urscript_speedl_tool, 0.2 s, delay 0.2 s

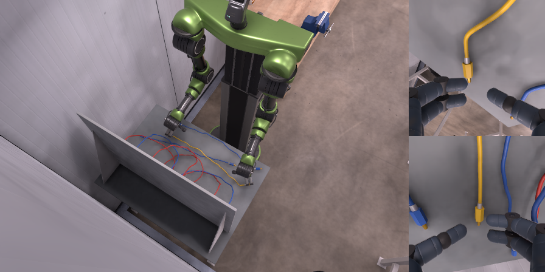R -263 1800 869, -28 96 -3, -43 -15 -89, 25, tips 0 -22 130, 12 20 131, -12 20 130. L 222 1804 547, 25 94 -23, -1 24 97, 25, tips 0 22 130, 12 -20 131, -12 -20 131. Base. Camera 2692, -3 91 42, 100 3 0

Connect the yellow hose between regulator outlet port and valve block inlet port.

speedl(in_tool([0.004, 0.007, 0.008, 0.03, -0.02, 0.04]), a=5) # right
rq_move(206) # right
set_thumb([0.000, 0.000, 0.000]) # right
set_index([0.000, 0.000, 0.000]) # right
set_middle([0.000, 0.000, 0.000]) # right
speedl(in_tool([0.012, -0.016, 0.002, -0.06, -0.02, -0.07]), a=5) # left
rq_move(205) # left
set_thumb([0.000, 0.000, 0.000]) # left
set_index([0.000, 0.000, 0.000]) # left
set_middle([0.000, 0.000, 0.000]) # left
set_base([0.000, 0.000, 0.00])
